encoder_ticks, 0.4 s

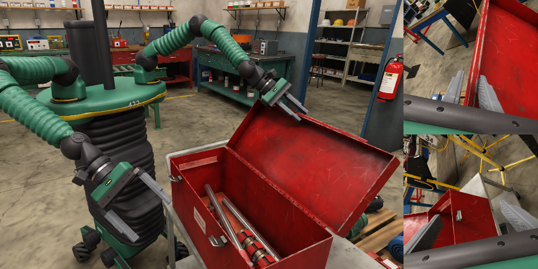R joints 62 77 57 95 25 -9 -42, 696 -312 951, 80 21 -57, -29 -68 -67, 110. L joints 27 54 30 78 -119 16 51, 800 309 1075, 83 14 -54, -30 -71 -64, 27. Torso joints 711. Base. Camera 1118 -605 1395, -60 69 -41, 75 66 0
2748,2921,2701,3130,2331,1943,1571,110,2350,2659,2389,2939,690,2232,2630,27,711,0,0,2048

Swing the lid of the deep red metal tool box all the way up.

2749,2921,2701,3130,2331,1944,1570,110,2424,2552,2455,3105,627,2270,2709,96,710,0,0,2048
